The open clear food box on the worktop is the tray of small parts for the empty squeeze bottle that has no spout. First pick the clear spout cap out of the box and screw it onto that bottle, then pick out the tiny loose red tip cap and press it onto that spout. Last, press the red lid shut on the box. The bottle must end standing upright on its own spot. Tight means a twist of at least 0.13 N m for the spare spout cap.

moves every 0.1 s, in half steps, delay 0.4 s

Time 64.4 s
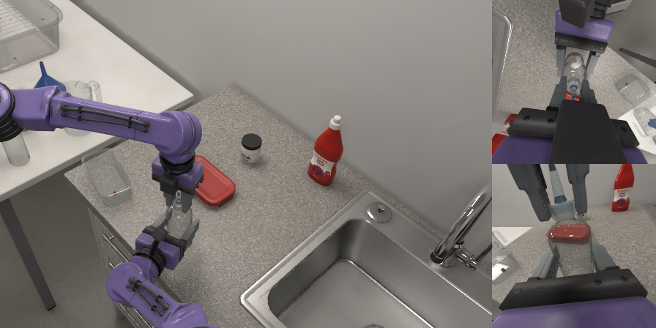C547 R484725416539517591592500461060e501666310 L482708411500600500417500556028e398654417

hold
L500502500500504500500
hold
hold
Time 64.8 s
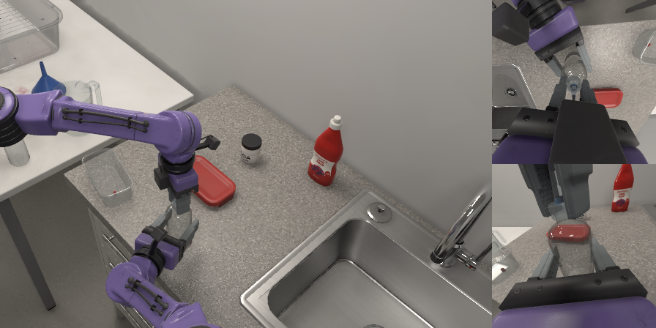C547 R484725416539517590592500460060e501666310 L482708411500600500456500590029e398657418

hold
L500502500500514500492
L500502500500528500500
L500502500501542502500
L500502500501548502500
L500502500500550500500
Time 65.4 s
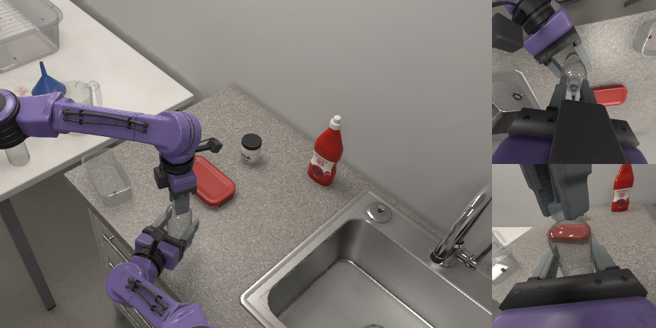C547 R484725416539517590592500460060e501666310 L482708411500600500459500591028e398658418

L500502500500548500500
L498500501500534500500
hold
hold
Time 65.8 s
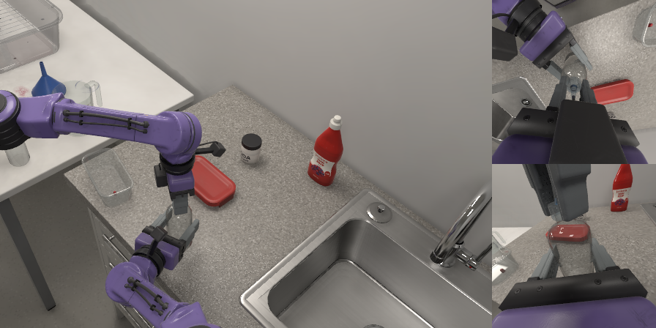C547 R484725416540517590591500460060e501666310 L482708411500600500477500597029e399659418

hold
hold
L500500500500504500514
hold
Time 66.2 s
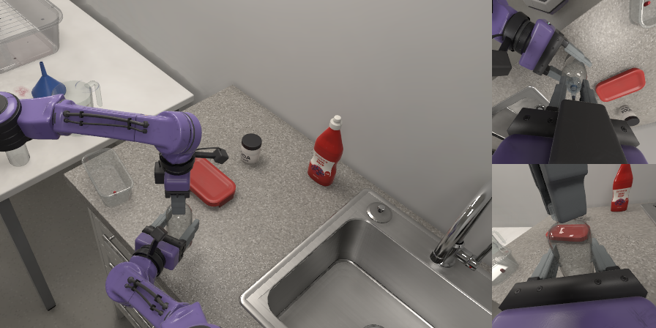C547 R484725416540517590592500460060e501666310 L482708411500600500494500600028e399659418

hold
hold
L500486500
L500460500
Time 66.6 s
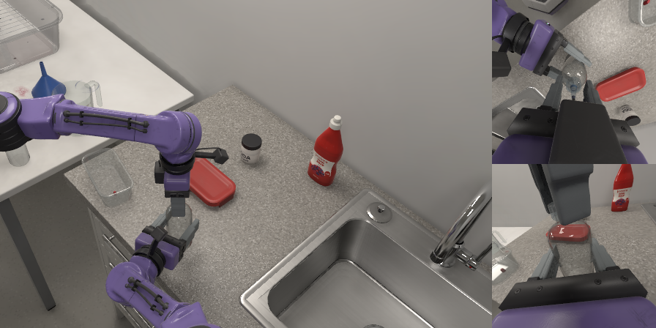C547 R484725416539517591592500461060e501666310 L482708411500600500496500600042e399660418

L493428505502500499495e498468494
L479398512e485452499
L454404530500500500490e463456520
L422434553e433470549
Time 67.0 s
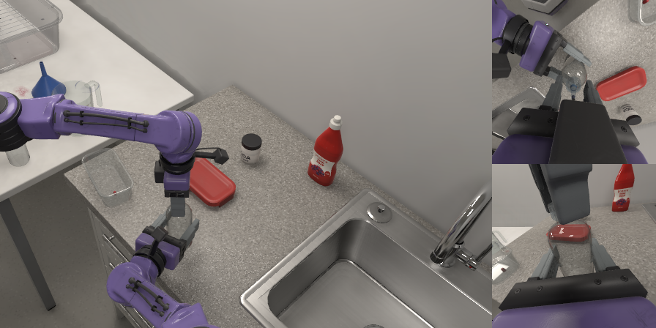C547 R484725416539517591592500461060e501666310 L482706411500600500496500600042e399659418

L398486570499498503497
L387530581
L386560579
L391578575e385550564
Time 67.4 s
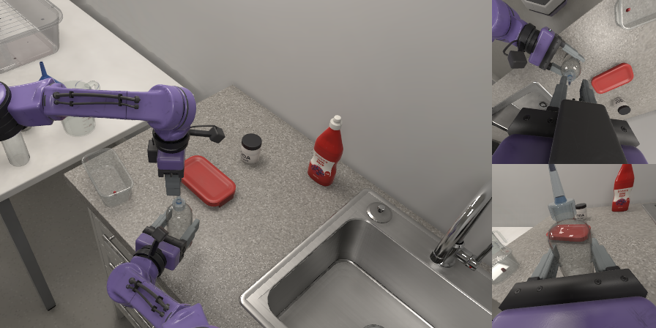C547 R484725416539517591592500461060e501666310 L477691414501600500496500600027e394652420

L393582572e390556554
L391582573
L393582574
L399588568500500500500
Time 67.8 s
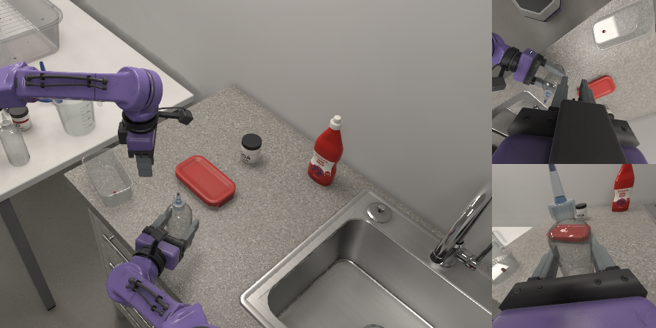C547 R484725416539517591592500461060e501666310 L459698427500600500495500600024e376655433

L422592553
L452592531e450550508
L478574515
L495546504
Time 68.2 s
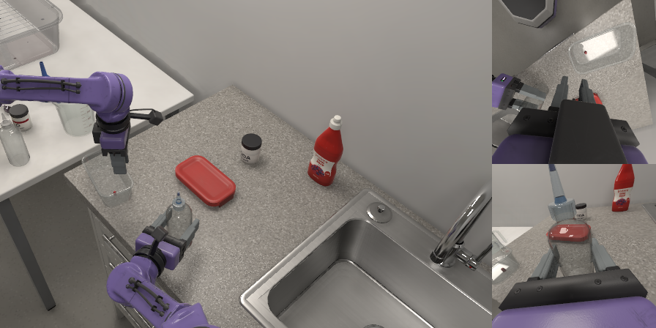C547 R484725416539517591592500461060e501666310 L442711439500600500495500600024e358664439

hold
L500504500
hold
hold
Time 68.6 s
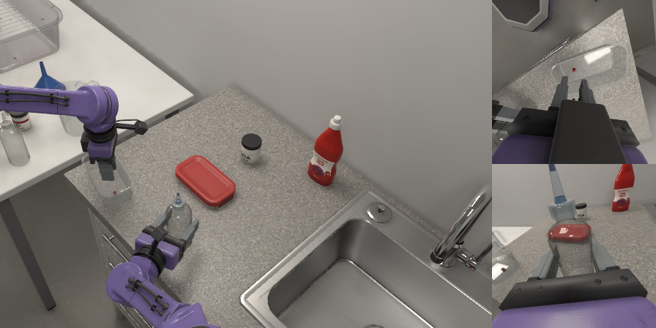C547 R484725416539517591592500461060e501666310 L436724443500600500495500600024e352671440

L500520500
L500540500
L500560500
L500566500
L500566500
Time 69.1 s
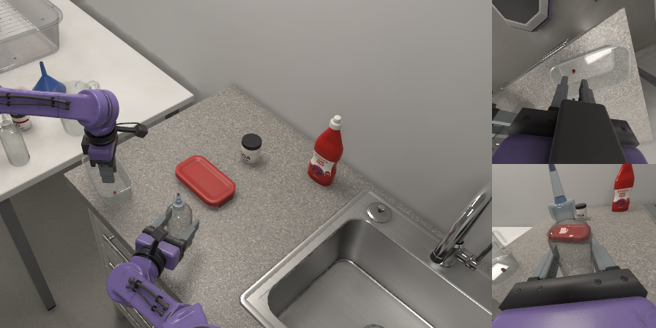C547 R484725416539517591592500461060e501666310 L436725444500600500495500600024e352671440

L500558500e504528499
L500546500e504524499
L500534500e504522499
L500522500
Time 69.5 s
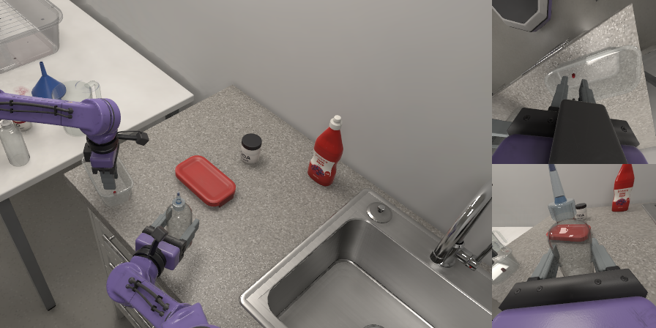C547 R484725416539517591592500461060e501666310 L436734444500600500495500600024e352675440

L500510500500500500500
hold
hold
L500500500500500500493
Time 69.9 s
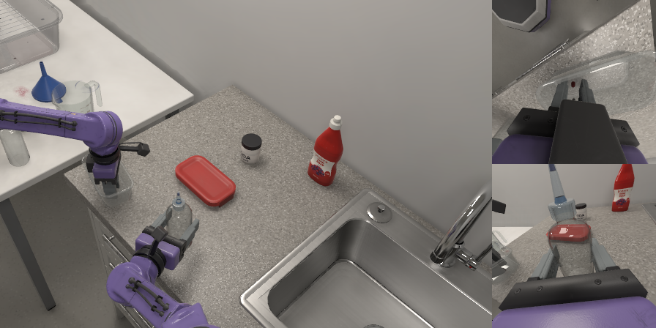C547 R484725416539517591592500461060e501666310 L436741444500600500495500600024e352679440

hold
L499500498500500500493
hold
L500500500500500500497
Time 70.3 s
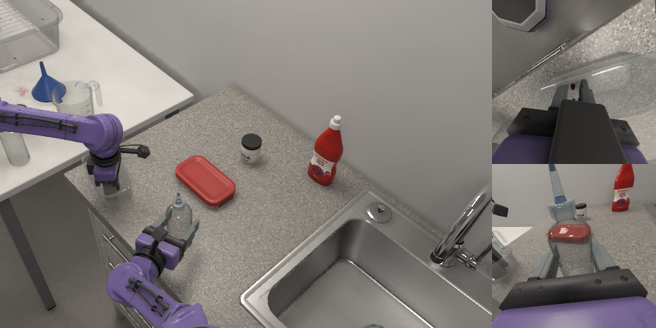C547 R484725416539517591592500461060e501666310 L436742444500600500495500600022e353679440

hold
L500500500500500500497
hold
hold
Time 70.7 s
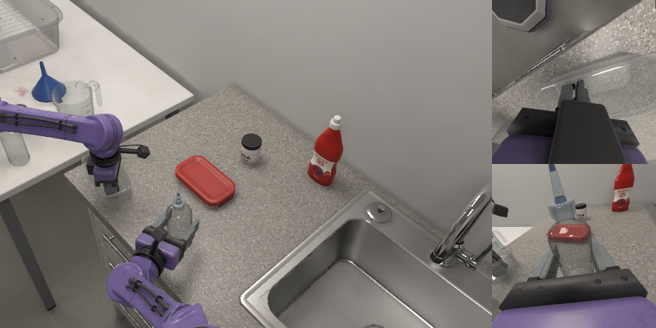C547 R484725416539517591592500461060e501666310 L436742443500600500495500600007e352679440

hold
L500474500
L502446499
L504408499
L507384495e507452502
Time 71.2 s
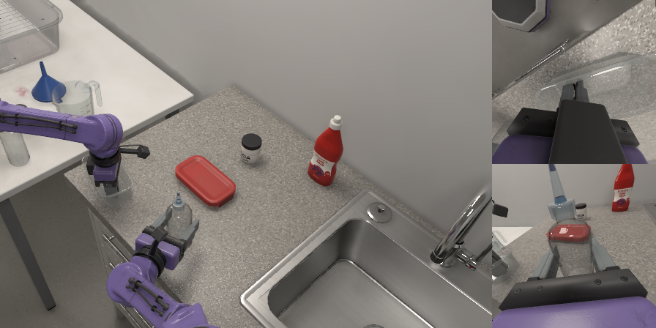C547 R484725416539517591592500461060e501666310 L436742443500600500495500600007e352679440

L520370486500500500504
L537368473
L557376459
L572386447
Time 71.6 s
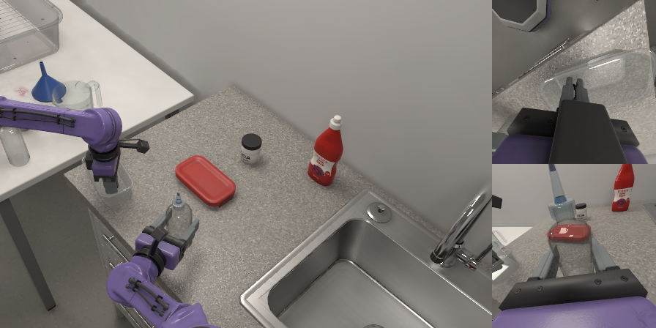C547 R484725416539517591592500461060e501666310 L436733443500600500495500600008e352673440

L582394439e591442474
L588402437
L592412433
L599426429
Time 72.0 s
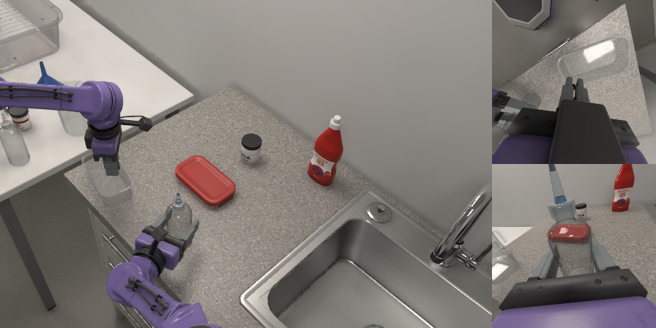C547 R484725416539517591592500461060e501666310 L442712439500600500495500600008e360663439

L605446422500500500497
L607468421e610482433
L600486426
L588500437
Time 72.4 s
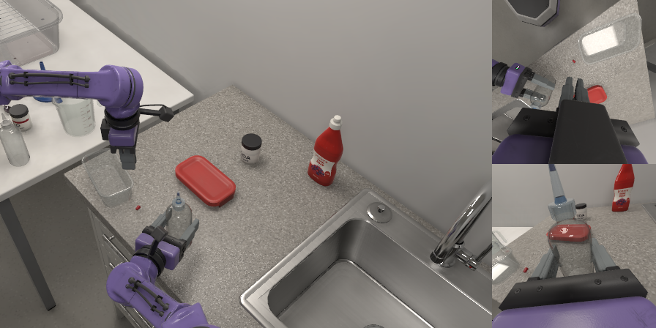C547 R484725416539517591592500461060e501666310 L456696429500600500495500600002e376654432

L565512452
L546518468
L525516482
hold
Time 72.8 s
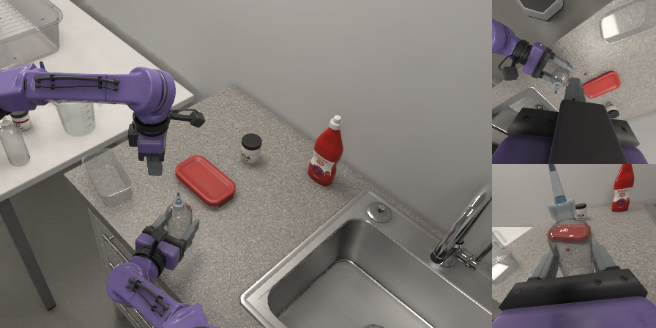C547 R484725416539517591592500461060e501666310 L473691416499600500495500600000e393651421

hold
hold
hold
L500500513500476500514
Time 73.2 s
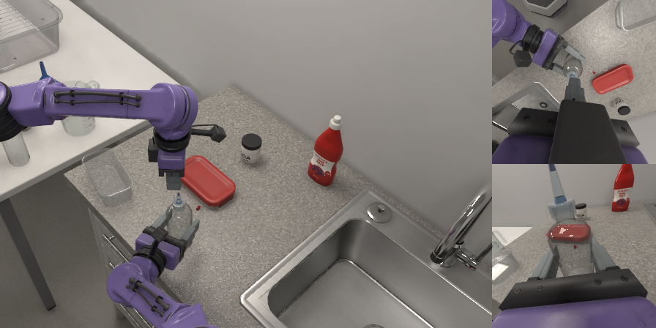C547 R484725416539517591592500461060e501666310 L480693411499600500495500600000e398652416

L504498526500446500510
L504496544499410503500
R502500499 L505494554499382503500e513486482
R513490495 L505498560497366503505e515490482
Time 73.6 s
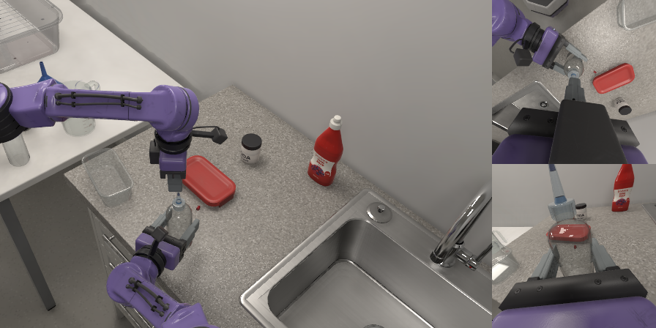C547 R484725416539517591592500461060e501666310 L481693411500600500493500600000e398652416

R526480490 L507502559497360503508e518496478
R547478482 L509512552495358504500e516502481
R563486474 L511522545494356502500e514506486
R574494470 L513538534496356501500e509510495
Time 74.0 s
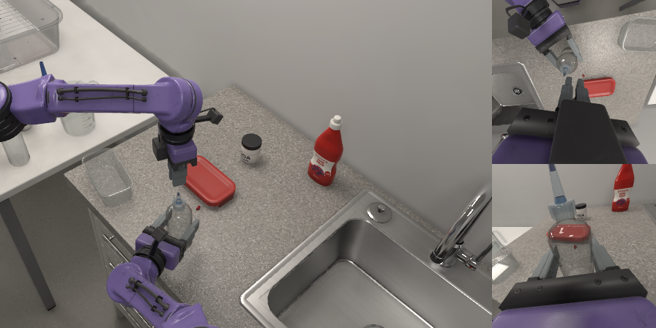C547 R484725416539517591592500461060e501666309 L481693418499600498440500580015e399650414

R578498469 L514552527496356500500e501512504
R572504471 L516562520495358498500e496510512
R564508476 L515568518495356498504e490510514
R543514484 L515572516494356496500
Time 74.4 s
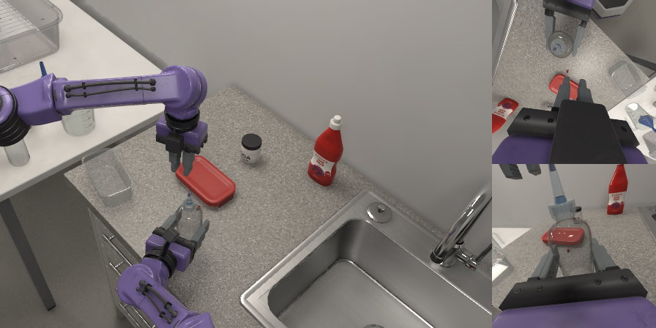C547 R493723412538517591592500461060e504664302 L483696426500600494401500512018e402651411

R522518492 L516574515496356495497
L517574517498356494500
R502508499 L515572518498358494500
L515572518500358494500e508506493
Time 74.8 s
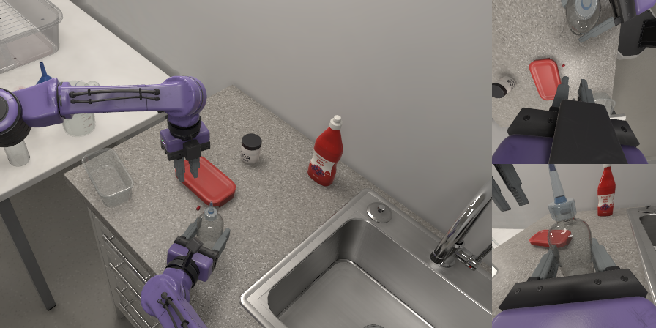C547 R504724408539517591592500461060e506665294 L486706429505600494422500437022e401652413

L513572518500358494500e512510487
L513572518502356493500e522516479
L513572518502360493500e530524472
L511564517504374494500e531530469
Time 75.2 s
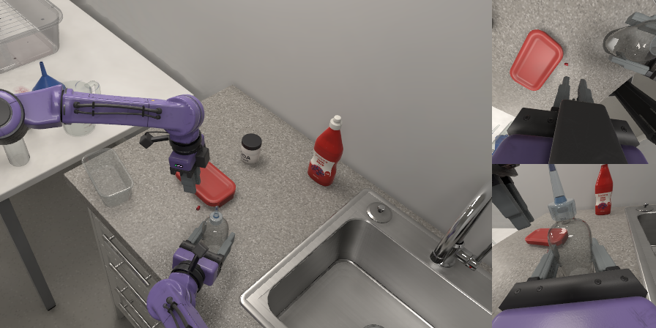C547 R505725408539517591592500461060e506666294 L488718432511599499492500400019e401653413

L509552512502398495500
L505532507503434497500
L503516503501466497500
L501504502
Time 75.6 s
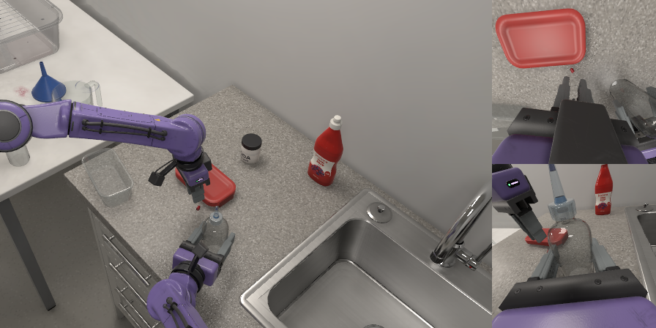C547 R505725407539517591592500461060e506666294 L491730435511599509564500423019e405656409

hold
hold
R500500500500500500534 L501514502
L501530502500504500500
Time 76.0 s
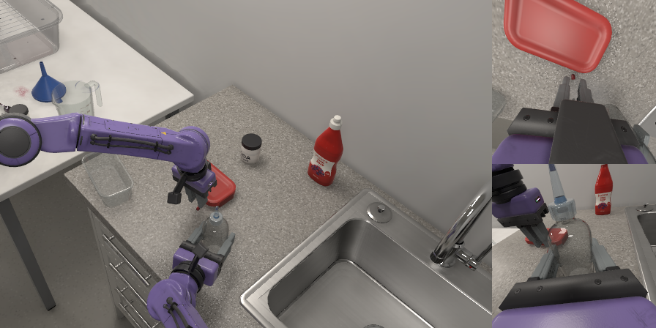C547 R505725407539517591592500461060e506666294 L491734436509599513584500445019e408659406

L501540502
L501536504
L503530503
L503522503
hold
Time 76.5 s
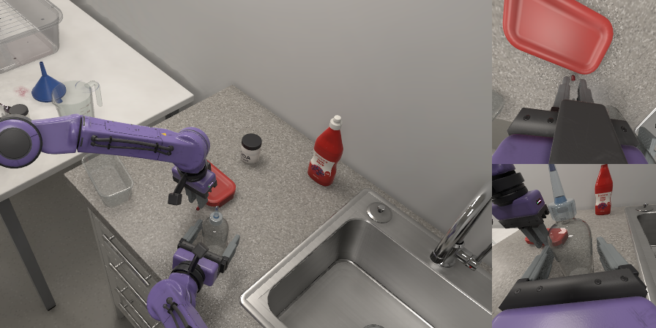C547 R505725407539517591592500461094e506666294 L491737436509599513583500444019e408662406

L500506500
L500502500
hold
hold
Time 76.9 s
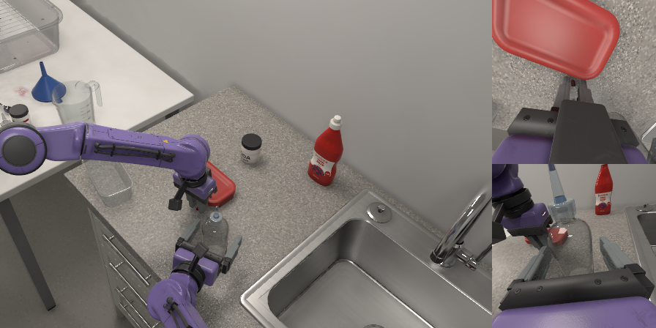C547 R505725408539517591592500461094e506666294 L492742436509599513583500444019e409665406

hold
R491496482 L500500500500500500493
R484490463
R477482438500498500500 L500500500500500500496
R474474424502496499500
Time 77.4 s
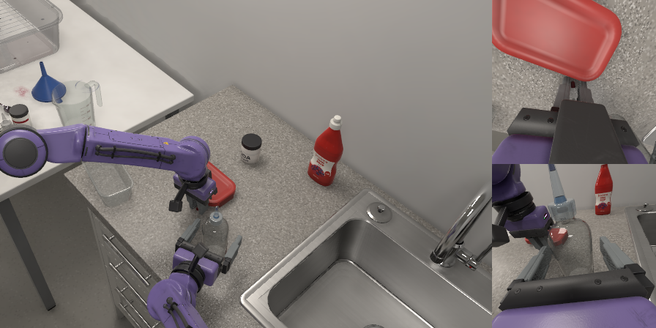C547 R505725408539517591592500461094e506666294 L492742436509599513583500444019e409665406

R475466417502488499500 L499500498500500500497
R480460418504480499500
R488458428506474498500
R493462441506474498500
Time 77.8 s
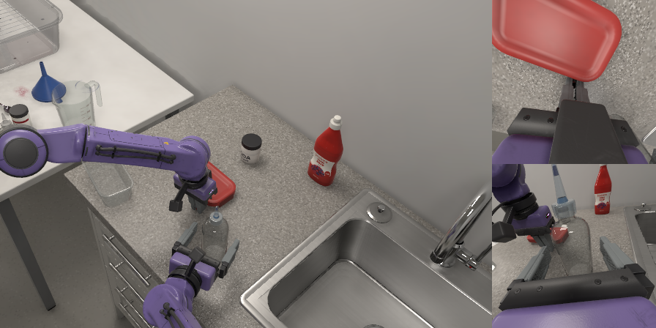C547 R502724401538517591592500461094e507664287 L492742437509599513583500444008e409666406

R496474461504480499500
hold
hold
hold
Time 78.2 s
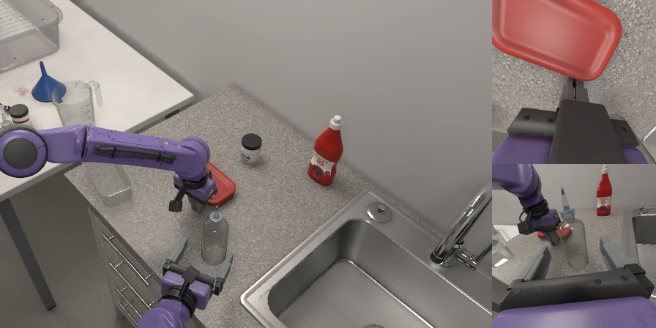C547 R499718389529515595596500471094e506663268 L492742436509599513583500444008e409666406

hold
hold
L497474497
L495448493502504499500
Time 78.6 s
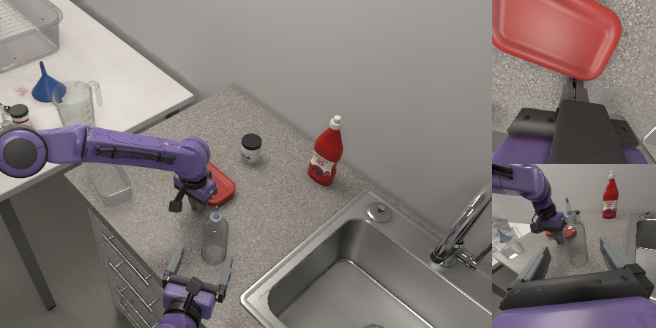C547 R499715385522514596597500478094e505664263 L492742436509599513583500444008e409665406

L496420491510518492500
L499410485518534487500
L502414482526550478500
L506426481528560472500e437396519
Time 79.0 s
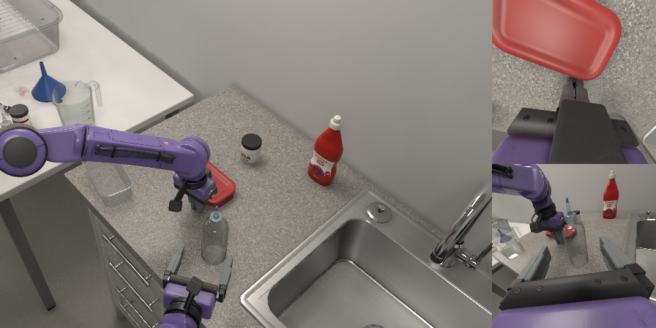C547 R499715385522514596597500478094e505664263 L492740436509599513583500444007e409662406

L509438479528566466500e433414525
L511442479525566463500e428434531
L511444479522566462500
L510444475519566459500
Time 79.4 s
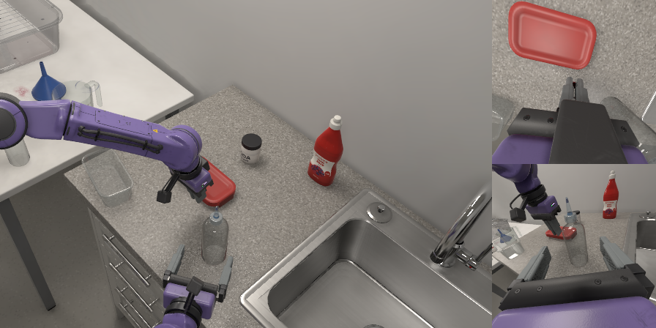C547 R499715385522514597597500478094e505664263 L492726434523595521567500426007e401645408

L511442472514566456500
L510444469511566455500
L511442466506560449500
L511444462504554443500
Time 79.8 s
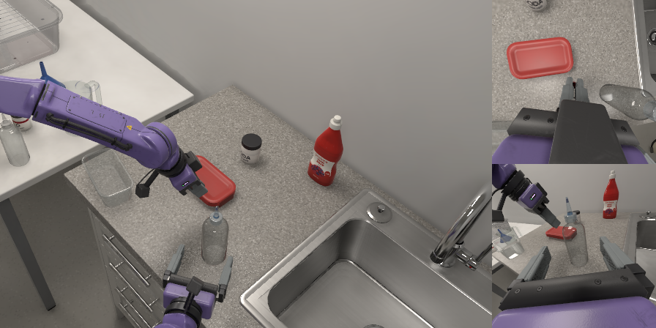C547 R499715385522514596597500478094e505664263 L494717431550584520536500407007e390635414

L514444452501542434500
L512446442497534429500e485484499
L512448436493526424500e509472479
L510450434490518423500e517500494
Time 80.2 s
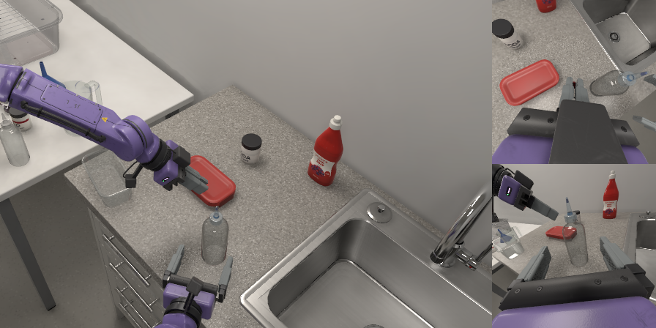C547 R499715385522514596597500478094e505664262 L495708425575566501502500400007e377637424

L510452441488512421500
L507454446486510422500
L510460447485510426500
L515468449485508433500
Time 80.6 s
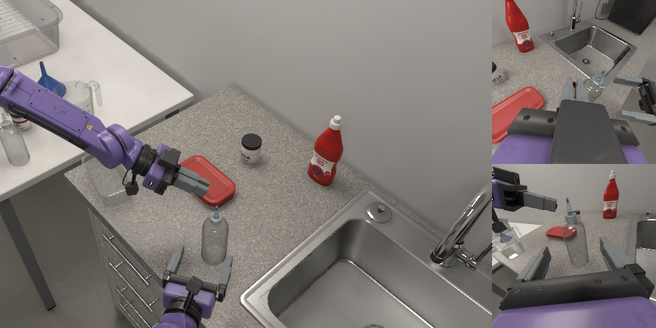C547 R499715385522514596597500478094e505664263 L497699415594531485484500401007e376635423

L526486460491506452500
L531504474494502472500
L526510488
L513510495499500496500
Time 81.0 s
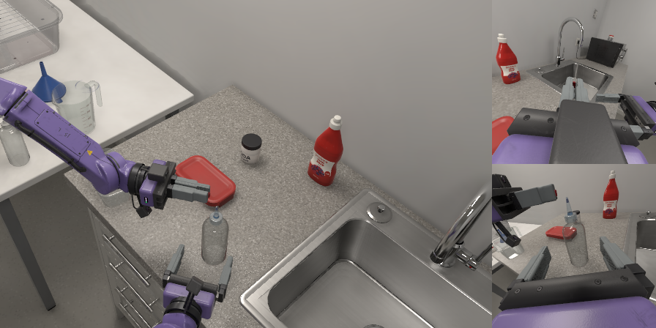C547 R499715385522514596597500478094e505664263 L499692406597490479478500402007e379646428

hold
hold
hold
hold
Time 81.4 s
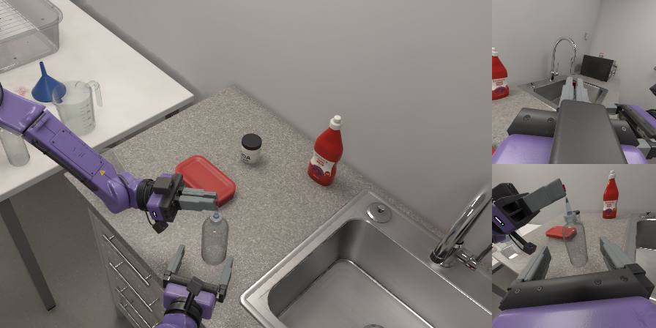C547 R499715385522514596597500477094e505664263 L503692402595478478477500403007e385653427

L502504499
L500508500
L500510500
L500512500
L500512500
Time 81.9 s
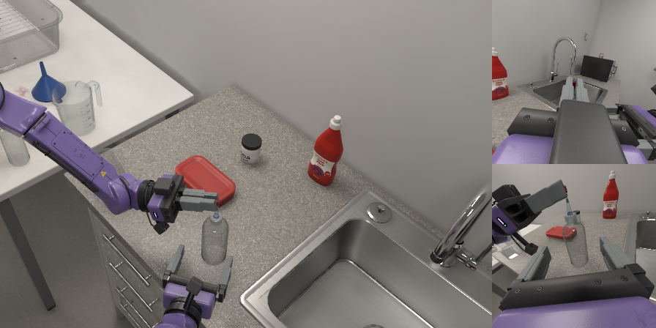C547 R499715385522514596597500478094e505664263 L503692402595478478477500403007e385653427

L500510500
hold
L500504500
hold
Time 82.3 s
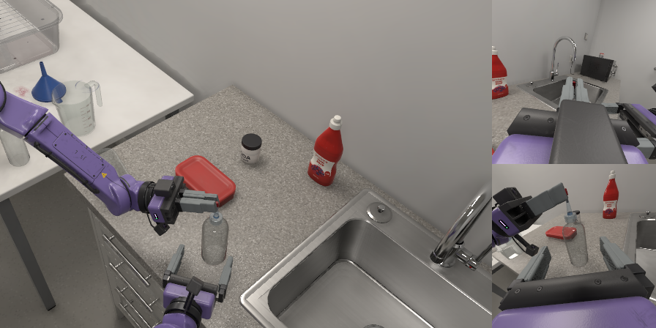C547 R499715385522514596597500478094e505664263 L503694402595478478477500403007e386654427

hold
hold
L500504500
L498508501
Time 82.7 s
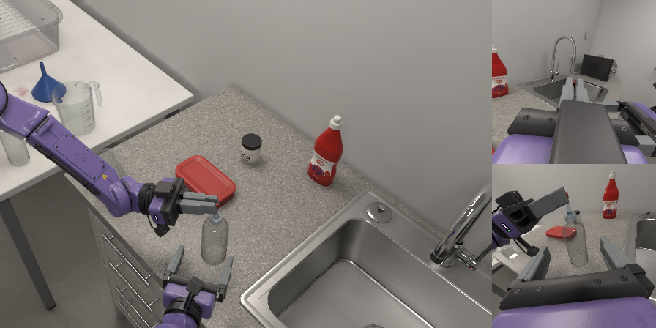C547 R499715385522514596597500478094e505664263 L503695402595478478477500403007e386655427

L498510501
L498512501
hold
hold
hold
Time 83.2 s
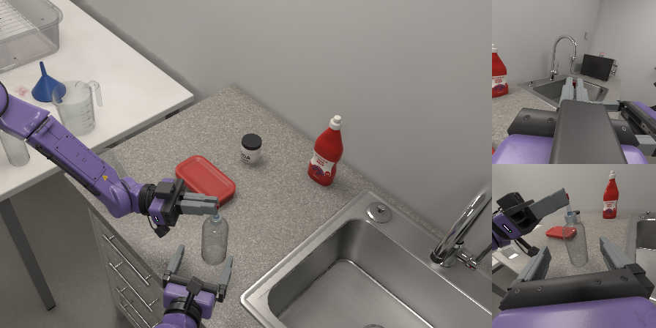C547 R499715385522514596597500478094e505664263 L503696402595478478477500403007e386656427

L501514502
L501518502
hold
hold
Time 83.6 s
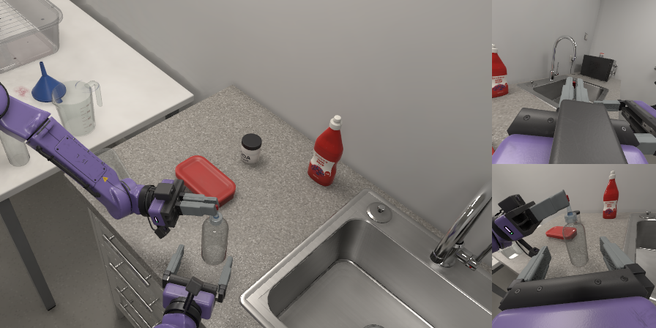C547 R499715385522514596597500478094e505664263 L503696402595477478477501403007e387656427

hold
hold
L500506500
L500496500
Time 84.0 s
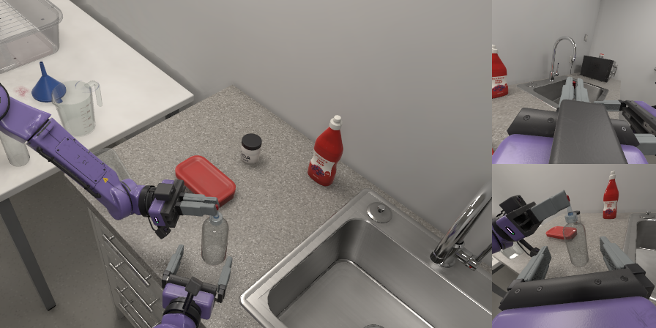C547 R498715385522514596597500478094e505664263 L503696402594476478478501403007e387657427

L501494502
hold
L498494501
hold
hold
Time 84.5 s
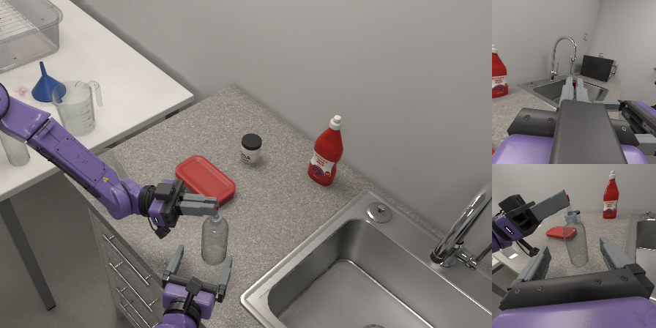C547 R499715385522514596597500478094e505664263 L503696402595477478477500403007e386656427

L500500500
hold
L500502500
L500504500
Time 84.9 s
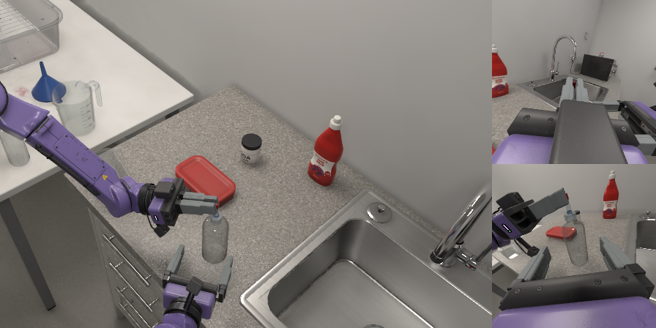C547 R499715385522514596597500478094e505664263 L503695402595478478477500403007e386655427

hold
R500500500 L500504500
hold
hold
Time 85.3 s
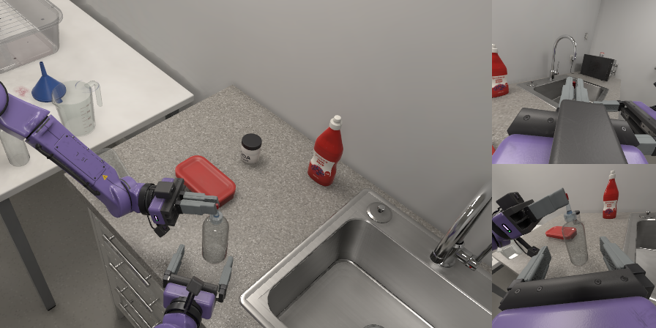C547 R499715385522514596597500478094e505664263 L503695402595478478477500403007e386655427

hold
L500500500500500500527
hold
hold
hold
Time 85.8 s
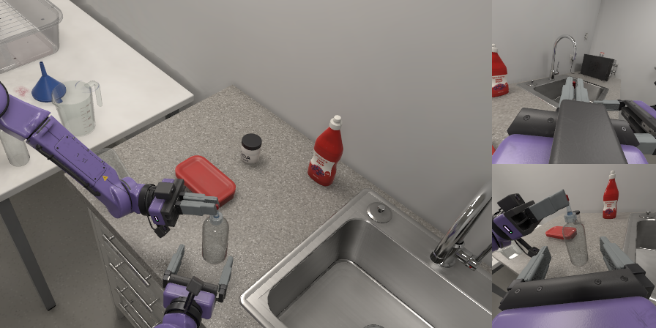C547 R499715385522514596597500478094e505664263 L503696402595478478477500403007e386655427

L486498503
L462492508
L445494525511494511500
L442498545529484532500
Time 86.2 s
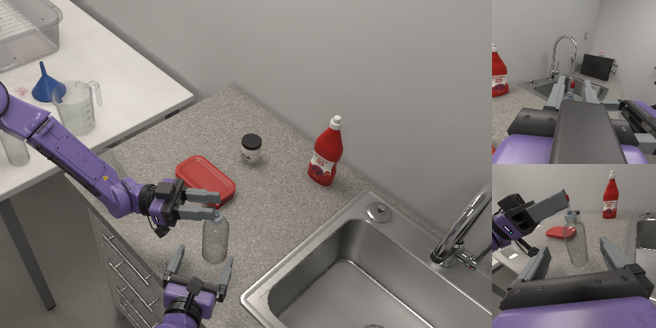C547 R499715385522514596597500478094e505664263 L503696402595478478477500403034e386655427

L453506563545476551500
L469516571555472567500
L479522576557474577500
L485526578555478584500
